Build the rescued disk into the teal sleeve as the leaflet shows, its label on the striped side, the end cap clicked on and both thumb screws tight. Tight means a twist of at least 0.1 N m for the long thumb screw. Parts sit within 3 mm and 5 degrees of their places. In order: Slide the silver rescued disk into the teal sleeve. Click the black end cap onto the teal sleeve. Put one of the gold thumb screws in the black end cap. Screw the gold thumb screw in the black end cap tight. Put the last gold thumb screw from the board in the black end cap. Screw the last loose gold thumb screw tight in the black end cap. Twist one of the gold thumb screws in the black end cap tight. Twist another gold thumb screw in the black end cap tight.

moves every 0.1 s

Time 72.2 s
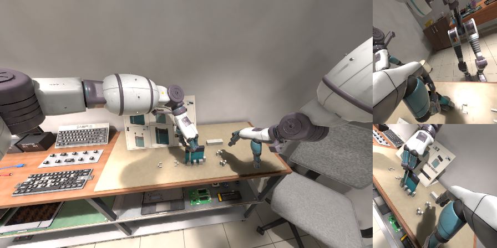C537 R563610343500600500452500588119t521486652i530630654m506630654e608452288 L499612353502600501440500580000t525457632i527429634m509446588e403529311

L502500497500564502500m500500496e559499521
L501500497500564502500m500500496
L501500497500564502500m500500496
L500500498501564503500e539488508
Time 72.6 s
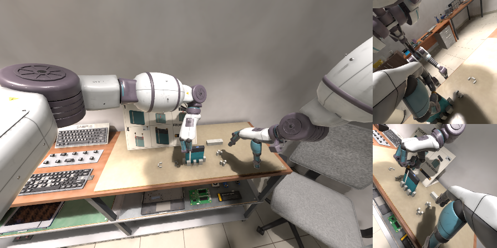C537 R563610343500600500452500588119t521486652i530630654m506630654e608452288 L499612353502600500513499599000t524457632i527429635m509446583e423529317

L499500498501564502500m500499497
L499500498501564502500e521477501
L499500499501554502500e515471498
L499500499501541502500t500494497i501506497m500499499
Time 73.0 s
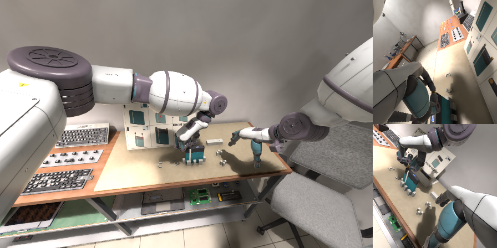C537 R563609343500600500452500588119t521486652i530630654m506630654e608452288 L499612352501600499589499546000t524456632i527429635m509445580e431520318

L500500500501515501500t500497499i500503499m500500499
L501500500501488501500t500501500i500500499m500500501
L501500501501463500500i500499500e502512503
L502501502500447500500t500501500
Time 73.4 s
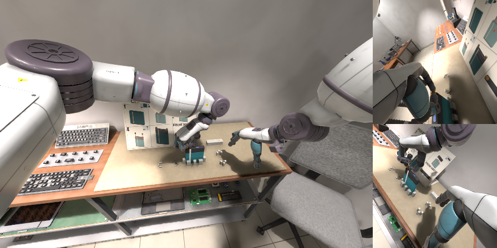C537 R563610343500600500452500588119t521486652i530630654m506630654e608452288 L499612352500600501585499552001t524458633i527427635m509444580e432520318

L502500502500439500500t500501500i500499500e487516500
L502500502499436499500t500503500i499498500
L501499502499436499500t500504500i499497500
L500500502499436499500i500497500m500501501e459508491
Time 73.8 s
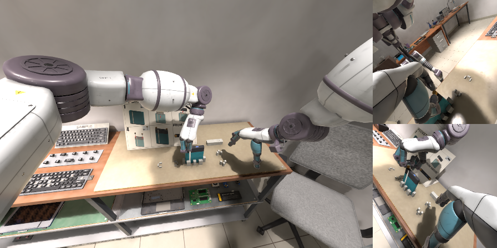C537 R563610343500600500452500588119t521486652i530630654m506630654e608452288 L500612353500600501526499597004t524460633i527426635m509444580e424526317

L499500502499436499500t500501500m500501506
L498499503500436498500i500499500m500501509
L498500502500436498500i500499500m500500508
L498499502500436498500m500500506e444482472
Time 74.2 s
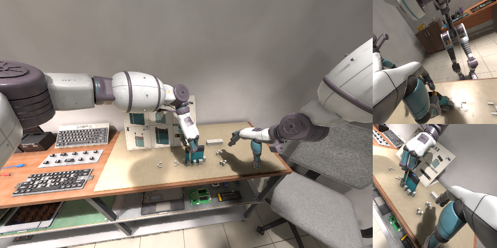C537 R563610343500600500452500588119t521486652i530630654m506630654e609452288 L500612354498600500433498574007t524461633i527423635m509446589e404525310

L498499502501438498500t500500501
L498498502501440498500m500500502
L498499500501448497500
L499498499501459497500m500500501
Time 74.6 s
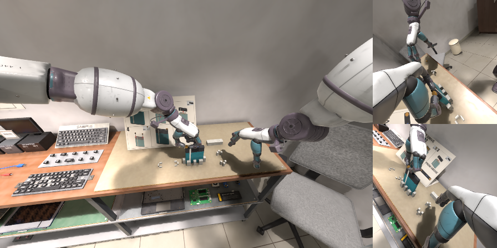C537 R563610343500600500452500588119t521486652i530630654m506630654e609452288 L499613355498600499400498509007t524462633i527422635m509446592e392510301

L499499500502474498500t500496500i500503500
L499499500501488499500t500495500i500505500
Lt500500499
L499501500i500505500
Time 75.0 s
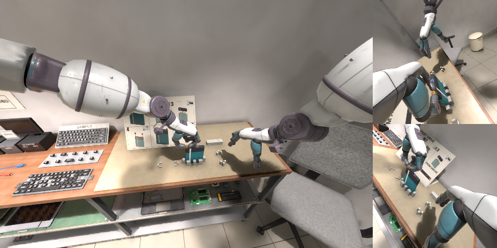C537 R563610343500600500452500588119t521486652i530630654m506630654e608452288 L499612354500600499403500478002t524459633i527427635m509446593e393499298

L500501501501500500500t500499499i500500499m500500499
Lt501494498i501503498m500500497
Lt501491497i501505497m500501496
Lt501491497i501507497m500500496
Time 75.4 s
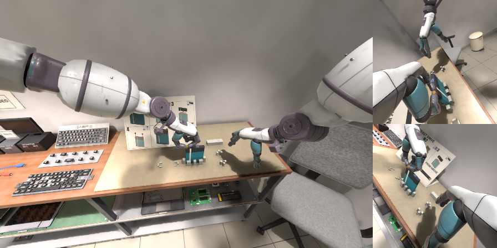C537 R563610343500600500452500588119t521486652i530630654m506630654e608452288 L499612355500600500403500478000t524457632i527429634m509446590e393499298

L500500499500508500500m500500496
L501500499500520500500t501492497i501507497m500500496
L501500500500534500500m500500496
L501500501500547500500m500500496e505554519
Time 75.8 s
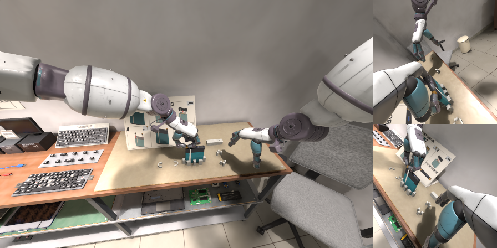C537 R563610343500600500452500588119t521486652i530630654m506630654e608452288 L499612354500600501400500502000t524457632i527429634m509446585e390511300

L502500500499556500500m500500496
L503499499499561501500
L503499498499563501500m500499497
L502500497500564501500
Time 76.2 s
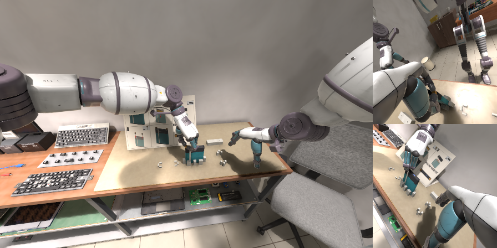C537 R563609343500600500452500588119t521486652i530630654m506630654e608452288 L499612353501600501433500575000t524456633i527429635m509446581e402526310

L501500497500564502500e558504522
L500499498500564502500
L500499498500564503500
L500500497500564503500e543488509
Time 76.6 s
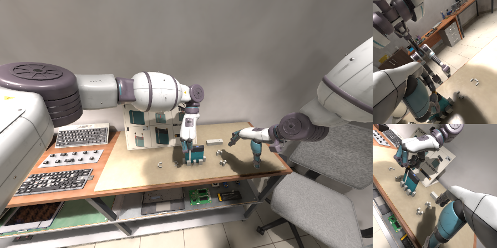C537 R563610343500600500452501588119t521486652i530630654m506630654e608452288 L499612353502600500516499599000t524456632i527429635m509445579e422528317

L499499497501564502500
L499499498501564502500e523478501
L498499499501558502500
L498499499501547502500
